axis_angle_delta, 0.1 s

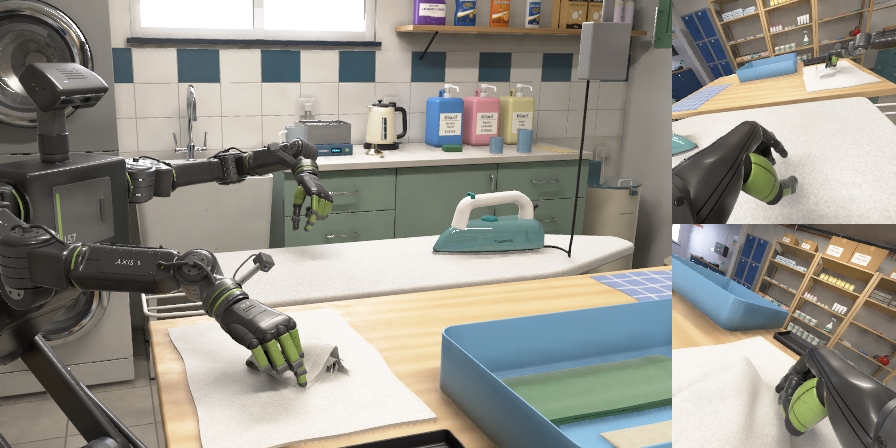R 806 -281 16, 49 4 -87, 81 -39 44, 0, tips 21 44 80, 17 48 125, 6 44 74, -10 40 66, -22 39 60. L 469 323 69, -5 -46 -89, -91 38 -14, 17, tips 15 -24 124, 15 -69 125, 6 -43 74, -10 -40 66, -21 -39 60. Camera 1248 -1046 462, -44 87 -24, 89 45 1

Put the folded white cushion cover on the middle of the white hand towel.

right position: -0.4 -0.7 -0.1; rotation: -0.38 0.81 -0.45 0.2; thumb: -0.1 0.0 0.1; index: 0.0 0.0 0.0; middle: 0.0 0.0 0.0; ring: 0.0 0.0 0.0; little: 0.0 0.0 0.0
left position: 0.0 0.0 0.0; rotation: 0.55 -0.57 0.61 0.1; gripper: 1.7; thumb: 0.0 0.0 0.0; index: 0.0 0.0 0.0; middle: 0.0 0.0 0.0; ring: 0.0 0.0 -0.1; little: 0.1 0.0 -0.1
